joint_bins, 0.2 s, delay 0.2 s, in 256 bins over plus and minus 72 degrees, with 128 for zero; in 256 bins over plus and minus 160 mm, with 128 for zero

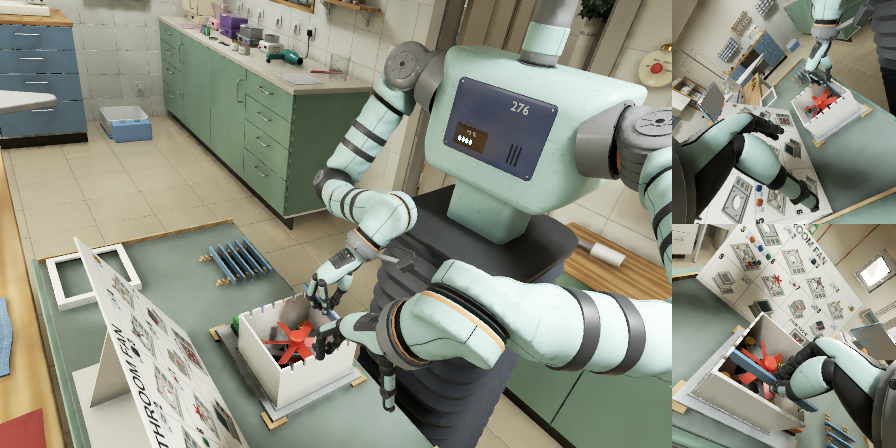R joints 23 17 -55 117 35 -129 120, 362 -51 984, 6 0 -100, 96 -26 6, 0, tips 12 32 105, 18 42 105, 4 46 105. L joints 59 49 -51 81 125 -82 -27, 506 153 1105, 0 0 -100, -9 100 0, 81, tips 13 10 103, 18 -89 104, 3 -90 105. Torso joints 416. Base. Camera 797 367 1512, -62 -60 -51, -75 65 14

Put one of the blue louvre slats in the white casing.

128 128 127 128 127 129 128 1 128 128 128 128 128 128 128 128 128 128 128 128 128 128 128 128 255 128 128 128 128 128 128 128 128 128 128 128 128 128
